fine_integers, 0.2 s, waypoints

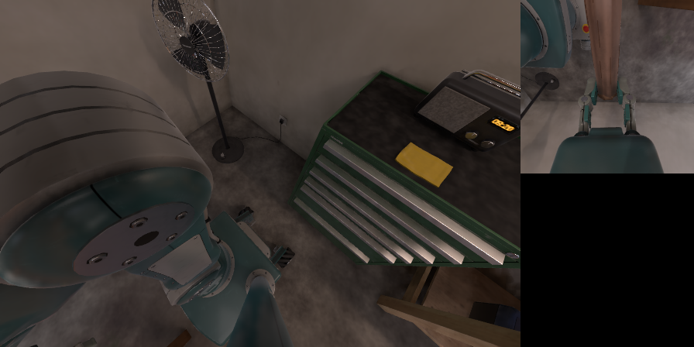R 252 -21 230, 0 0 -100, 100 9 -1, 23. Base. Head -135 63. Camera -104 109 683, -32 -32 -89, -71 70 0
25234,-2134,22984,-21193,-23185,105,2263,0,0,0,-23493,10983

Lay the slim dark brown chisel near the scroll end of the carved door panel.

25244,-2172,23005,-21180,-23171,98,0,-49,-5339,0,-23488,10984
